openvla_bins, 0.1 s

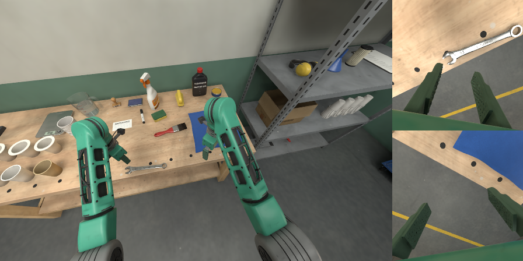R 73 79 595, 0 57 82, 58 -67 46, 104. L -350 138 635, 0 57 82, 86 43 -29, 50. Base. Camera 737, 0 -57 -82

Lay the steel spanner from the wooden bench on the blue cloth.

128 128 128 128 120 116 255 131 129 131 128 136 140 124 128 128 128
